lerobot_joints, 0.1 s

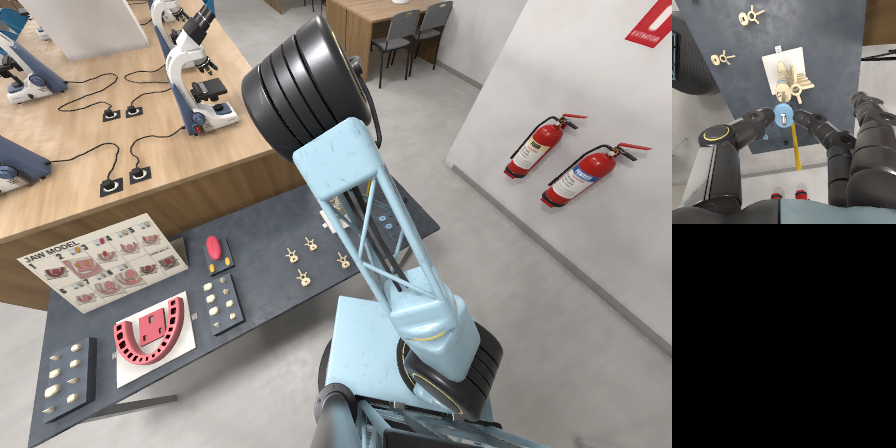R joints -60 41 -50 96 36 59 -25, 681 302 374, 0 1 -100, 92 38 1, 23, tips 0 -24 175, 30 94 176, 0 22 178, -30 95 176. Torso joints 580. Camera 9 215 998, 54 9 -84, 16 -99 0
{"j1.pos": -59.8, "j2.pos": 41.4, "j3.pos": -49.5, "j4.pos": 96.4, "j5.pos": 36.5, "j6.pos": 59.2, "j7.pos": -24.6, "grip.pos": 15, "thumb_x.pos": 0.0, "thumb_y.pos": -24.5, "thumb_z.pos": 175.3, "index_x.pos": 30.3, "index_y.pos": 94.5, "index_z.pos": 176.5, "middle_x.pos": 0.0, "middle_y.pos": 22.1, "middle_z.pos": 177.6, "ring_x.pos": -30.3, "ring_y.pos": 94.8, "ring_z.pos": 176.0, "t1.pos": 580.2}

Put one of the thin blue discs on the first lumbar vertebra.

{"j1.pos": -59.4, "j2.pos": 41.9, "j3.pos": -48.9, "j4.pos": 96.6, "j5.pos": 36.9, "j6.pos": 58.4, "j7.pos": -24.9, "grip.pos": 6, "thumb_x.pos": 0.0, "thumb_y.pos": -12.4, "thumb_z.pos": 170.9, "index_x.pos": 30.3, "index_y.pos": 94.9, "index_z.pos": 176.4, "middle_x.pos": 0.0, "middle_y.pos": 2.7, "middle_z.pos": 170.3, "ring_x.pos": -30.3, "ring_y.pos": 94.5, "ring_z.pos": 176.2, "t1.pos": 580.1}
